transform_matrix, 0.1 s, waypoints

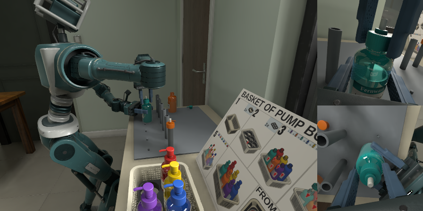R 335 -220 945, 0 0 -100, -99 16 0, 40. L 339 -228 895, 52 -86 0, -86 -52 0, 52. Base. Camera -114 -1010 1241, 52 78 -34, 82 -57 -4
right matrix: -0.156 -0.988 0.000 0.335 -0.988 0.156 -0.001 -0.220 0.001 0.000 -1.000 0.945; gripper: 0.040
left matrix: 0.000 -0.857 0.516 0.339 -0.004 -0.516 -0.857 -0.228 1.000 -0.003 -0.004 0.895; gripper: 0.052
base: 0.000 0.000 0.000

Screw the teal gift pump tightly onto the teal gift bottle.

right matrix: -0.157 -0.988 0.000 0.336 -0.988 0.157 0.000 -0.219 0.000 0.000 -1.000 0.945; gripper: 0.042
left matrix: -0.002 -0.859 0.513 0.339 0.000 -0.513 -0.859 -0.227 1.000 -0.002 0.001 0.895; gripper: 0.042
